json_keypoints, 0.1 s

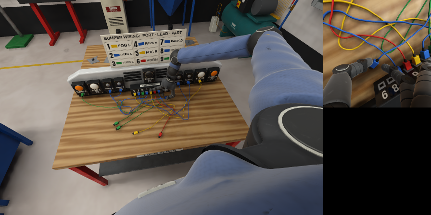R 760 -453 899, 10 15 -98, 80 57 17, 74, tips 0 -24 176, 15 124 158, -15 23 178. Base. Head -30 53. Camera 122 -47 1752, 52 -30 -80, -51 -86 0
{"arm": {"points": [747.9, -471.4, 1016.6, 722.4, -480.4, 890.5, 798.4, -426.6, 906.7], "thumb": [0.0, -23.7, 176.4], "index": [15.2, 123.6, 158.0], "middle": [-15.2, 22.8, 178.0]}, "base": [0.0, 0.0, 0.000], "head": [-0.532, 0.918]}

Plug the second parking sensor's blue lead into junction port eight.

{"arm": {"points": [747.4, -470.6, 1007.8, 722.4, -480.3, 881.6, 798.4, -425.8, 898.1], "thumb": [0.0, -23.6, 176.5], "index": [15.2, 128.0, 153.4], "middle": [-15.2, 23.0, 178.0]}}
